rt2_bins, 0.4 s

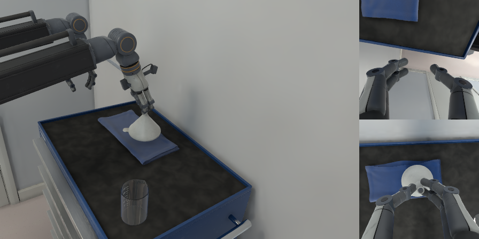R 772 -169 153, 34 0 -94, 2 -100 1, 6, tips 0 -14 145, 12 11 147, -12 9 147. L 670 148 120, -1 0 -100, -99 -12 1, 45, tips 0 31 146, 12 -30 147, -12 -30 146. Camera 325 -891 603, 56 66 -50, 80 -60 10

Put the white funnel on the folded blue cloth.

0 131 202 125 128 128 151 255 128 128 128 128 128 128 128 128 128 128 128 128 128 128 128 164 128 128 128 128 128 128 128 128 128
